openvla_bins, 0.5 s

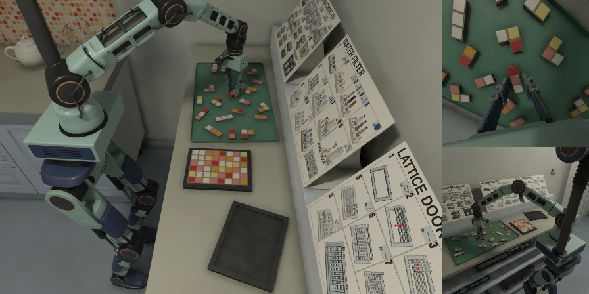R 56 -257 1347, -1 69 72, -77 -47 44, 33. Base. Camera 835, 1 -69 -73

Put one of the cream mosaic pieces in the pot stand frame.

128 129 129 128 128 128 31 128 128 128
